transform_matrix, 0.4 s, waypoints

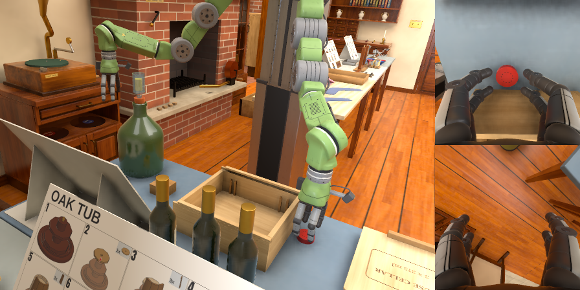R 526 -434 935, 0 0 -100, 56 83 0, 126, tips 18 -74 147, 18 74 147, -18 74 147, -18 -74 147. L 426 551 799, 0 0 -100, 95 32 0, 52, tips 18 34 147, 18 -34 147, -18 -34 146, -18 33 146. Base. Camera 1094 922 1336, -61 -69 -40, -76 64 6
right matrix: -0.830 0.557 0.002 0.526 0.557 0.830 0.004 -0.434 0.001 0.005 -1.000 0.935; gripper: 0.126; thumb: 0.018 -0.074 0.147; index: 0.018 0.074 0.147; middle: -0.018 0.074 0.147; ring: -0.018 -0.074 0.147
left matrix: -0.317 0.948 0.001 0.426 0.948 0.317 0.000 0.551 0.000 0.002 -1.000 0.799; gripper: 0.052; thumb: 0.018 0.034 0.147; index: 0.018 -0.034 0.147; middle: -0.018 -0.034 0.146; ring: -0.018 0.033 0.146
base: 0.000 0.000 0.000

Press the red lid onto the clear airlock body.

right matrix: -0.830 0.557 0.002 0.526 0.557 0.830 0.005 -0.434 0.001 0.005 -1.000 0.935
left matrix: -0.317 0.948 0.001 0.425 0.948 0.317 0.001 0.550 0.000 0.001 -1.000 0.796; index: 0.018 -0.035 0.147; ring: -0.018 0.034 0.146
